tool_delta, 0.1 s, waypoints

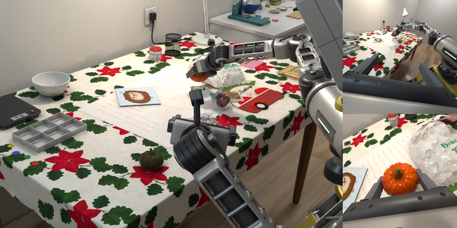R 142 730 1779, -37 65 66, 87 1 49, 82. L 93 487 888, 16 27 95, 98 8 -19, 110. Camera 812, 2 46 89, 100 -4 0

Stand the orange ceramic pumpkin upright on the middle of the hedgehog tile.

R513501488500499500490 L500500500
